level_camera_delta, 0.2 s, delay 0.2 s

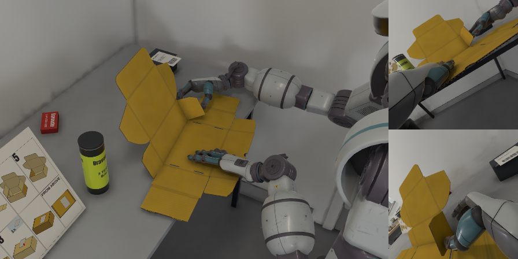R 23 962 1272, -38 30 -88, -92 0 40, 60, tips 21 18 153, 30 98 155, 6 99 155. L 137 1066 987, -32 93 18, 83 37 -41, 35, tips 70 -128 92, 37 -177 120, 7 -190 125. Base. Camera 1810, 3 65 76, 100 -4 0

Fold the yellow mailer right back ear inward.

R505500486500500500502t500499500i500500500m500500500 L500501500500500499498t501500500i500500500m500503503 B500500500
